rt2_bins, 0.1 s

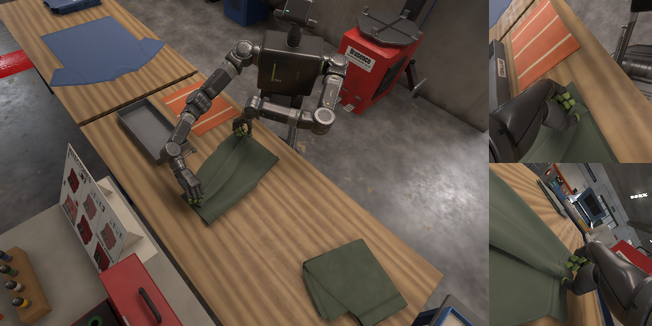R 714 -309 37, 41 21 -89, 48 78 41, 22, tips 15 27 125, 21 64 125, 4 65 125, -12 65 122, -28 66 110. L 304 -158 36, 18 25 -95, 56 77 31, 18, tips 15 -29 124, 20 -62 125, 4 -62 125, -13 -63 122, -28 -63 110. Base. Camera 1260 -80 1095, -59 -4 -81, -15 99 6

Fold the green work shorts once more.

0 126 125 128 124 133 126 145 128 124 128 128 132 128 128 132 128 128 131 128 128 131 128 126 126 128 124 132 129 157 128 132 128 128 124 128 128 124 128 128 124 128 128 124 128 128 128 128
